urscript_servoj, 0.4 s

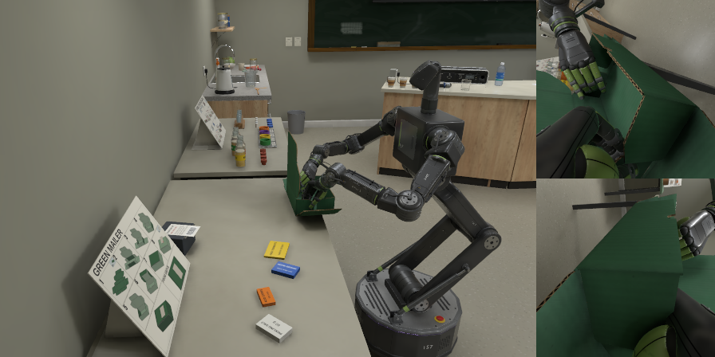R joints 34 44 -44 104 60 -39 -66, 551 -141 826, 75 2 -66, 1 100 5, 53, tips 15 -2 125, 21 79 125, 4 52 125, -12 58 122, -27 102 104. L joints 52 36 -54 97 72 -62 -58, 537 94 843, 47 1 -88, 7 100 4, 0, tips 15 -39 124, 21 -51 126, 4 -50 125, -12 -48 121, -28 -49 109. Torso joints 362. Base. Camera 895 1636 1610, -11 -92 -38, -99 12 -1
servoj([0.5881, 0.7697, -0.7635, 1.8218, 1.0479, -0.6773, -1.1594]) # right
rq_move(115) # right
set_thumb([0.015, -0.002, 0.125]) # right
set_index([0.021, 0.079, 0.125]) # right
set_middle([0.004, 0.052, 0.125]) # right
set_ring([-0.012, 0.058, 0.122]) # right
set_little([-0.027, 0.102, 0.104]) # right
servoj([0.9136, 0.6354, -0.9345, 1.6896, 1.2499, -1.0770, -1.0183]) # left
rq_move(255) # left
set_thumb([0.015, -0.039, 0.124]) # left
set_index([0.021, -0.051, 0.126]) # left
set_middle([0.004, -0.050, 0.125]) # left
set_ring([-0.012, -0.048, 0.121]) # left
set_little([-0.028, -0.049, 0.109]) # left
set_torso([0.362])
set_base([0.000, 0.000, 0.0000])

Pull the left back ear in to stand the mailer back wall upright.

servoj([0.5839, 0.7704, -0.7637, 1.8203, 1.0487, -0.6676, -1.1667]) # right
rq_move(255) # right
set_thumb([0.018, 0.049, 0.116]) # right
set_index([0.020, 0.049, 0.118]) # right
set_middle([0.005, 0.038, 0.119]) # right
set_ring([-0.012, 0.053, 0.122]) # right
set_little([-0.028, 0.101, 0.104]) # right
servoj([0.9130, 0.6323, -0.9367, 1.6792, 1.2526, -1.0794, -1.0198]) # left
set_thumb([0.021, -0.075, 0.104]) # left
set_index([0.019, -0.030, 0.115]) # left
set_middle([0.005, -0.043, 0.121]) # left
set_ring([-0.012, -0.044, 0.119]) # left
set_base([0.000, 0.000, -0.0001])
